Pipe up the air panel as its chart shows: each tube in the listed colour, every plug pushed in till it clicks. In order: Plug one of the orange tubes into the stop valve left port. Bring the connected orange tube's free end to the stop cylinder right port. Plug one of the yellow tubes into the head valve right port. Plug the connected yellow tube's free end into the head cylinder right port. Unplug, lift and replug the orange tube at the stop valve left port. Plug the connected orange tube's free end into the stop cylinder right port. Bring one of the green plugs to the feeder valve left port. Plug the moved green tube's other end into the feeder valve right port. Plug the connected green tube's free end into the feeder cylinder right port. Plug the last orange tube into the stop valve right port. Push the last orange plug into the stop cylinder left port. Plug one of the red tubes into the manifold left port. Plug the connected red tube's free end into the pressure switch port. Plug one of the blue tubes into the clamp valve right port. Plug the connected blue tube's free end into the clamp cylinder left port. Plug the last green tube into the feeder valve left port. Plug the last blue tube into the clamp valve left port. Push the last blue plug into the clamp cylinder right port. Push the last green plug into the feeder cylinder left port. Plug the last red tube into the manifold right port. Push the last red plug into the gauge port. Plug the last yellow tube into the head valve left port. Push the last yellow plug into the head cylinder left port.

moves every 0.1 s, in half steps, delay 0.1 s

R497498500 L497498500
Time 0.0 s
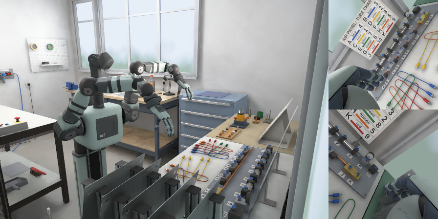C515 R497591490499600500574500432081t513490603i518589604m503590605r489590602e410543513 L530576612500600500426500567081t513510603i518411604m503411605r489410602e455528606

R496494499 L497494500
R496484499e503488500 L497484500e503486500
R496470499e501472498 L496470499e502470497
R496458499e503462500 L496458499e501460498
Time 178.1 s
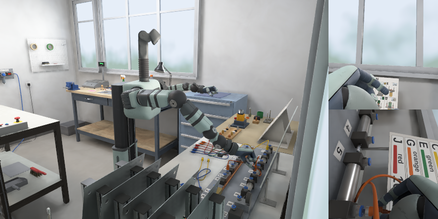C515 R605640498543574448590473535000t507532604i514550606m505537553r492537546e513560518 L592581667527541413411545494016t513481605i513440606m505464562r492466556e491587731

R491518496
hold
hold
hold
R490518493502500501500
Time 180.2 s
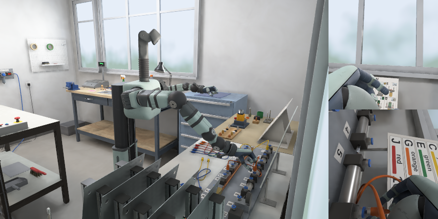C515 R605641499545573449589469534013t514522604i512558605m506537562r492533558e513561518 L592581667527541413411545494016t513481605i513440606m505464562r492466556e491587731

R501496496i500499500
R502492494r499501499
R503492492
R503492492r499501498
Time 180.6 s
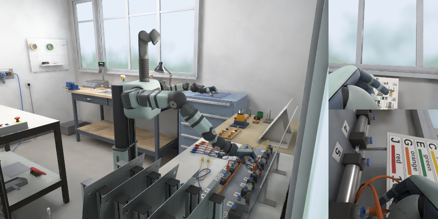C515 R605640498545573449589469534012t513522604i512557605m506537562r492533558e513561518 L592581667527541413411545494016t513481605i513440606m505464562r492466556e491587731

R499496494r500500499
Rr500500499
Rr501500499
hold
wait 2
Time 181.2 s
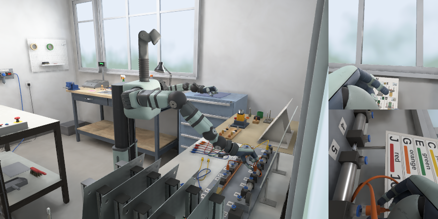C515 R606640497545573449589469534012t513522604i512557605m506537562r492534555e513560518 L592581667527541413411545494016t513481605i513440606m505464562r492466556e491587731

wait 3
Rt499503500i500497500
Rt500504500i501496500
Ri501496500
Rt500504500i500496500
Ri500496500
Rt500499500i500496500
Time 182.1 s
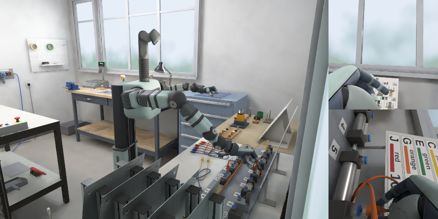C515 R606640497545573449589469534006t513526604i513552605m506537562r492534555e513560518 L592581667527541413411545494016t513481605i513440606m505464562r492466556e491587731

Rt501504499i501495499
Rt501510497i502490497m500500498r500500498
Rt501514496i502487495m500500497
Rr500500497
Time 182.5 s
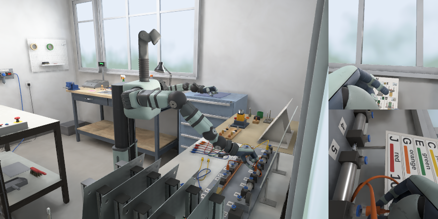C515 R606640497545573449589469534004t513527604i513550605m506537562r492534555e513560518 L592581667527541413411545494016t513481605i513440606m505464562r492466556e491587731

Rm500500497
Rr500500498
Rm500500497r500500498
hold
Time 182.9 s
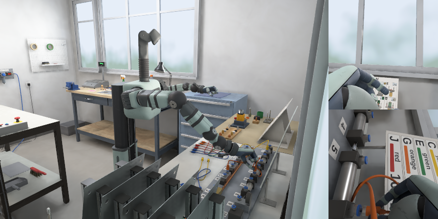C515 R606640497545573449589469534004t512527604i513549605m506537558r492534552e513560518 L592581667527541413411545494016t513481605i513440606m505464562r492466556e491587731

Rm500500497r500500498
hold
Rm500500498r500500498
hold
Rm500501498r500501498
Rt502512497i502490497m500500499r500500499
Rt501506498i501497498m500499502r500499502
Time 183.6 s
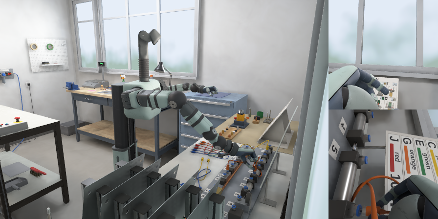C515 R606640497545573449589469534004t512527604i513549605m506538553r492535548e513560518 L592581667527541413411545494016t513481605i513440606m505464562r492466556e491587731

Rt501499500i500504500m500499508r500498505
Rt500496500i499506500m500500506r500499507
Rt501495500m500500504
Rm499500502r500501504
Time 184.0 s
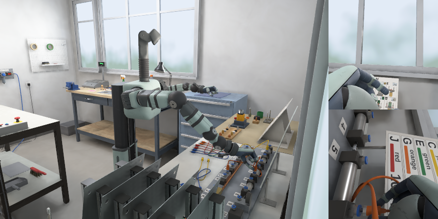C515 R606640497545573449589469534008t512525604i513554605m506537559r492533554e513561518 L592581667527541413411545494016t513481605i513440606m505464562r492466556e491587731

R497498498t500499500r500501503
Rm500500502
hold
R497498500r499500500
R496498502
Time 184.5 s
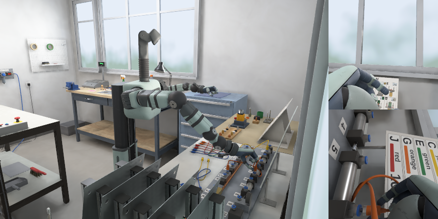C515 R606640497545573449589469534011t513523604i513556605m506536562r492534557e513560518 L592581667527541413411545494016t513481605i513440606m505464562r492466556e491587731

Rr499500499
Rr500500499
hold
Rr501500499
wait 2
Rt500501500i500499500
Rt500504500i500496500
Rt500504500
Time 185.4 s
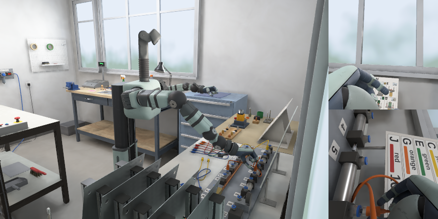C515 R606639498545573449589469534010t513523604i513556605m506536562r492534556e513560518 L592581667527541413411545494016t513481605i513440606m505464562r492466556e491587731

Rt500504500i500496500
Rt500504500i500495500
Rt500499500i500498500
Rt501505498i501494498r500500499
R498500499t501511497i502489497m500500498r500500497
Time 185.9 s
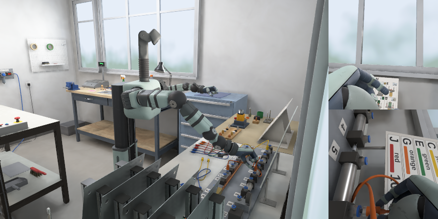C515 R606639498545573449589469534005t512527605i513552606m506536562r492534556e513560518 L592581667527541413411545494016t513481605i513440606m505464562r492466556e491587731

Rt501515496i502486495m500500497
hold
Rm500500497r500500498
Rr500500498
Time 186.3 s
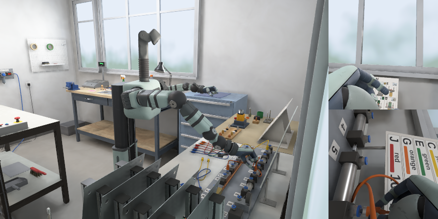C515 R606639498545573449589469534003t512528604i513550605m506537559r492534553e513560518 L592581667527541413411545494016t513481605i513440606m505464562r492466556e491587731

Rm500500497r500500498
Rr500500498
hold
Rm500500498r500500498
hold
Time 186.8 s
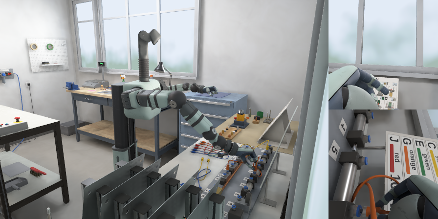C515 R606639498545573449589469534003t512528604i513550605m506537556r492534550e513560518 L592581667527541413411545494016t513481605i513440606m505464562r492466556e491587731

Rr500500498
Rt502510497i502491497m499500500r499500500
Rt501502499i500499499m500499503r500500504
Rt501496500i500505500m500500506r500500506
Rt501495500i499506500
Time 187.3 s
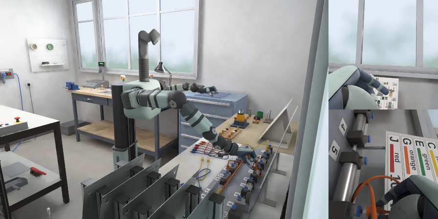C515 R606640498545573449589469534004t512527604i513551605m505536556r492534551e513560518 L592581667527541413411545494016t513481605i513440606m505464562r492466556e491587731

Rt501495500i499505500m500500504r500500504
Rt500497500r500500503
Rt500499500i500501500m500500502
Rt500501500
Rt500501500i500499500
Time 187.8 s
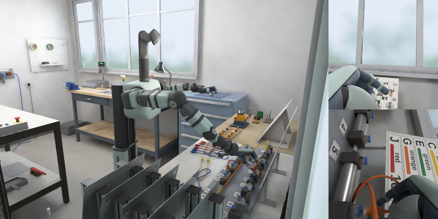C515 R606640498545573449589469534011t513522604i513556605m506536562r492534557e513560518 L592581667527541413411545494016t513481605i513440606m505464562r492466556e491587731

hold
R498498496
hold
hold
Rr500500499
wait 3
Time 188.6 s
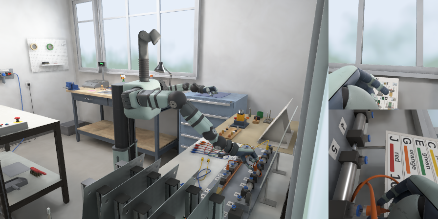C515 R606640497545573449589469534010t513523604i513556605m506536562r492534556e513560518 L592581667527541413411545494016t513481605i513440606m505464562r492466556e491587731

hold
Rt500501500i500499500
Rt500505500i501496500
hold
Rt500504500i501496500
Rt500499500i500496500
Rt500503499i500497499
